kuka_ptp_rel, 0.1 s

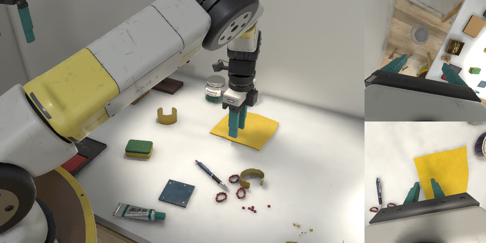R joints 27 59 26 76 -41 51 -73, 712 -286 800, 4 0 -100, 100 -7 4, 36. L joints 13 19 -8 101 -7 57 -8, 539 350 1023, 0 0 -100, 17 -99 0, 110. Camera -65 -533 1402, 71 39 -58, 48 -88 0

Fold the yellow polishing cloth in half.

R: PTP_REL {A1 0.07, A2 0.05, A3 -0.06, A4 0.11, A5 -0.05, A6 -0.17, A7 0.00}
